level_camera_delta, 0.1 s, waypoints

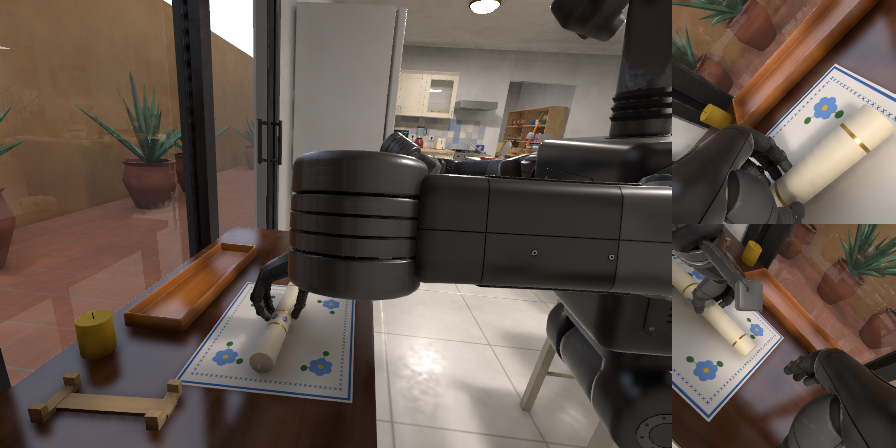R 48 237 719, 0 100 0, -99 0 -12, 96, tips 15 -11 123, 21 105 125, 4 105 125, -13 106 122, -28 104 103. L -79 333 529, 0 100 -10, 99 -1 -16, 32, tips 16 -23 124, 21 -70 125, 4 -69 125, -13 -65 121, -28 -65 109. Base. Camera 1145, 2 28 96, 100 -6 0

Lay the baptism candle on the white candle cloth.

R500500500500500500484t500510501i500488501m500488500r500488500l500493504 L499499500500500500501t500501500i500499500m500499500r500499500l500499500 B500500500
